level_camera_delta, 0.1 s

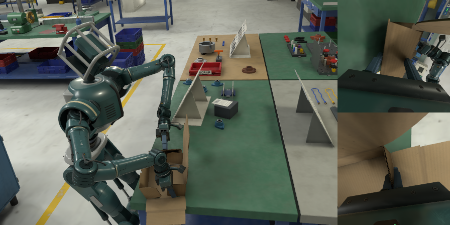R -58 966 1087, 25 97 1, -1 1 -100, 2. L -92 913 1356, -1 56 -83, 0 -83 -56, 60. Base. Camera 986, -4 46 89, 100 8 0

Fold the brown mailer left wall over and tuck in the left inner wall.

R500501500499500500498 L499500498502500500499 B500500500
